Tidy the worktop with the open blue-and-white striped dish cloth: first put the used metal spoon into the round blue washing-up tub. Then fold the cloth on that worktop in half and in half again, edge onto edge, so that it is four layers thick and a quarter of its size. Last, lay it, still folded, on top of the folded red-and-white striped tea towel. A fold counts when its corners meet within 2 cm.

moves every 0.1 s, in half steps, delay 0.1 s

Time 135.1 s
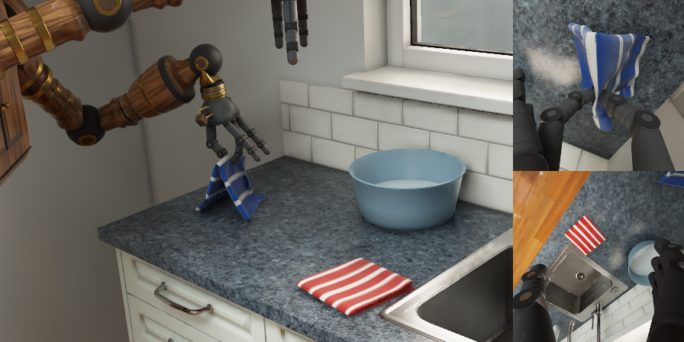C519 R507569603500600500503500600126t500425645i523574647m500574647r477574647e432539572 L470648696515599494413517547001t500509645i523412640m500490647r477412640e384628712

L537488474497500493500i500506503r500504502
L544506474499500497500
L548516475i500502501r500503502
L546522475501500503500i500503501r500504502
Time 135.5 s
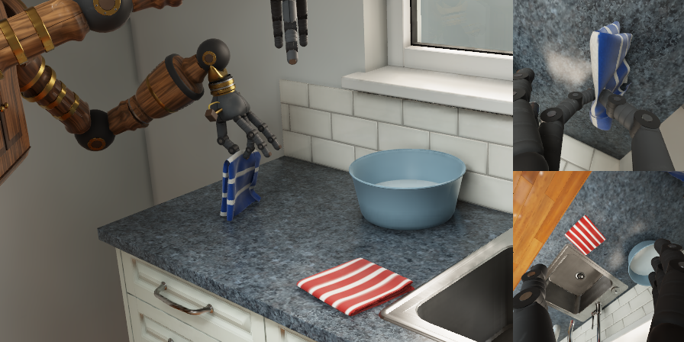C519 R507569602500600500503500600126t500425645i523574647m500574647r477574647e432539572 L478646691519598491414521547001t500509645i523419644m500490647r477416643e391630705

L540528476503500507500i500503501r500503501
L537532477506500509500r500501500
L536534479508500510500i500502501r500501500
L536536479507500512500r500503501
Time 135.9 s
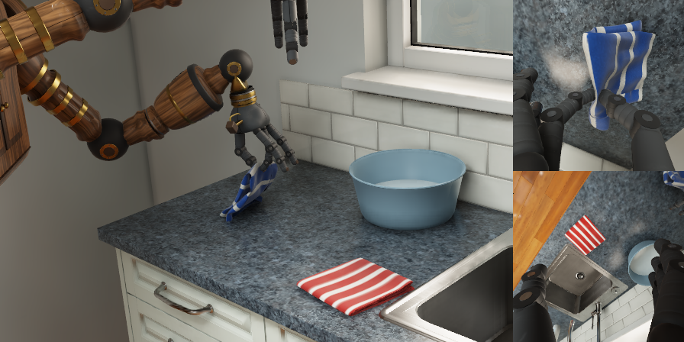C519 R507569603500600500503500600126t500425645i523574647m500574647r477574647e432539572 L487653686513599494413515547001t500509645i523422645m500490647r477419644e401632691

L538536480507500512500
L538536480505500511500
L538536480505500511500
L534534482506500509500
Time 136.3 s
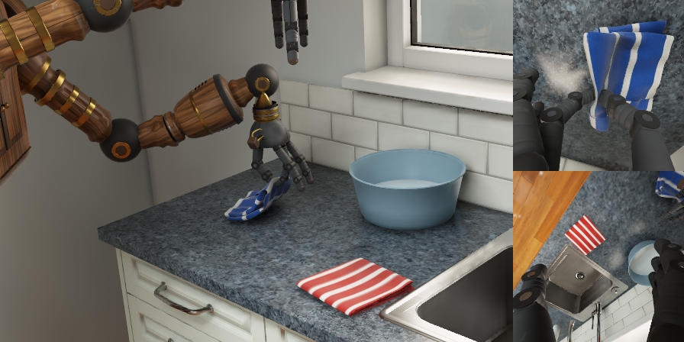C519 R508569602500600500503500600126t500425645i523574647m500574647r477574647e432539572 L496662681503600498412504548001t500509645i523423645m500490647r477422645e411629679

L530530481504500505500
L526528484502500504500
L523528487
L522528488
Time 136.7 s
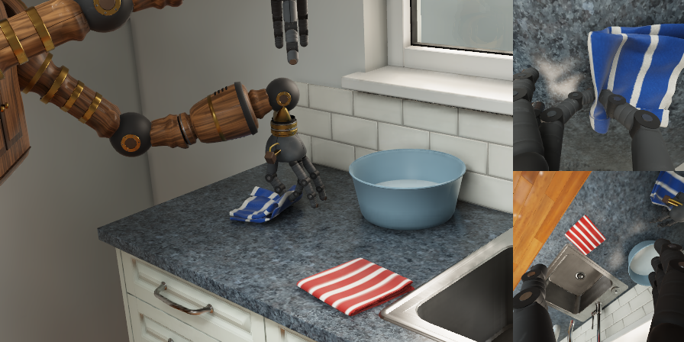C519 R508569602500600500503500600126t500425645i523574647m500574647r477574647e432539572 L502669677498600500412498548001t500509645i523423645m500490647r477422645e418624672

L522526488
L517520490
hold
hold
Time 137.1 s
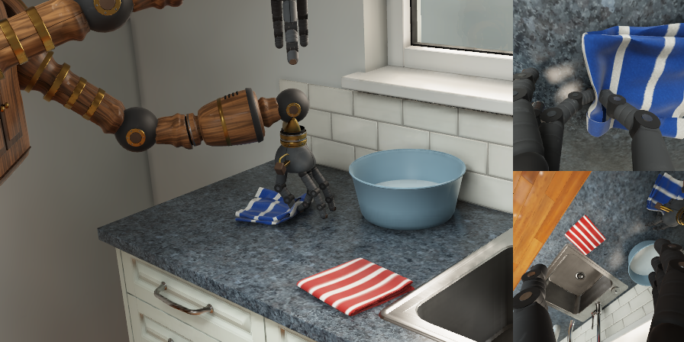C519 R508569603500600500503500600126t500425645i523574647m500574647r477574647e432539572 L507674675498600500412498548001t500509645i523423645m500490647r477422645e422621669

hold
hold
hold
L506480485499514497500
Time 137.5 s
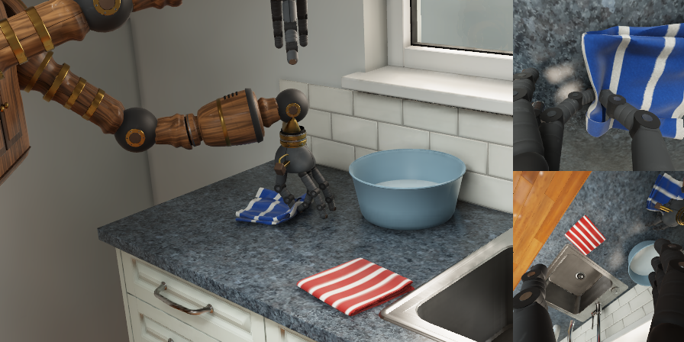C519 R507569603500600500503500600126t500425645i523574647m500574647r477574647e432539572 L506674675499600500412499548001t500509645i523423645m500490647r477422645e422621669

L511462469501526496500
L511458462501532498500
L508464460500534500500
L504474459500534500500
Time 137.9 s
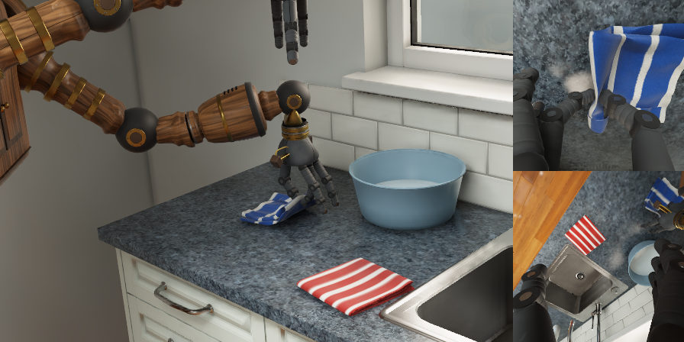C519 R507569602500600500503500600126t500425645i523574647m500574647r477574647e432539572 L509667669500600500423500564001t500509645i523423645m500490647r477422645e423620666

L502484458500536500500
L498490460500536500500
L496494459500534500500
L494496455500534500500
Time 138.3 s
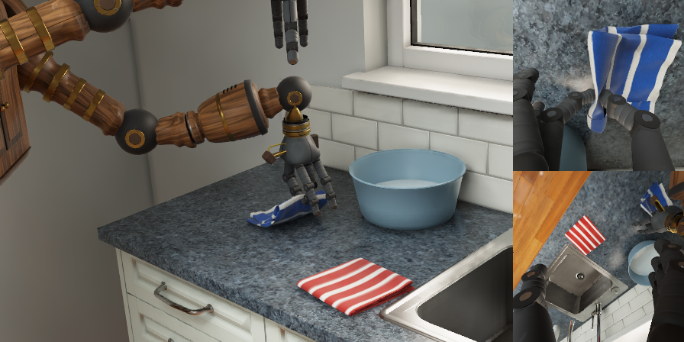C519 R508569603500600500503500600126t500425645i523574647m500574647r477574647e432539572 L509664660501600500444500583001t500509645i523423645m500490647r477422645e424619660

L494496448500534500500
L495496443500534500500
L493496435500536500500
L493494425500534500500
